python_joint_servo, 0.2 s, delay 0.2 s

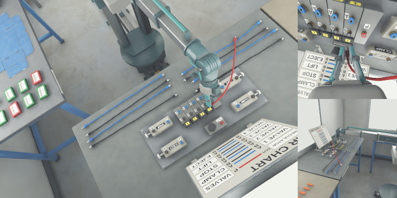R joints -2 94 186 186 -9 -72 -9, 966 1 113, 38 -13 -92, -17 96 -21, 12. Torso joints 630. Base. Camera 1158 -243 1066, -36 1 -93, 51 84 -19
arm.servo_j([-0.038, 1.633, 0.186, 0.186, -0.154, -1.251, -0.150])
arm.gripper.move(0.012)
torso.move(0.630)
base.move(0.000, 0.000, 0.000)

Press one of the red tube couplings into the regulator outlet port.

arm.servo_j([-0.018, 1.606, 0.201, 0.201, -0.080, -1.037, 0.088])
arm.gripper.move(0.000)
